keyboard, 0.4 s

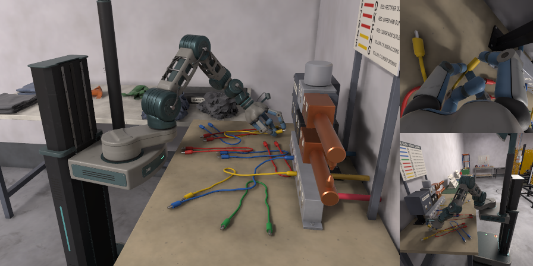R 312 576 1395, 66 70 -28, -39 0 -92, 1, tips 0 -11 159, 50 0 157, 0 9 156, 23 0 98. Base. Camera 601, -1 38 93, 100 2 0

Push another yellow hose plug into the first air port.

> x1 thumb 0 -1 0 index -11 0 2 middle 0 -1 -1
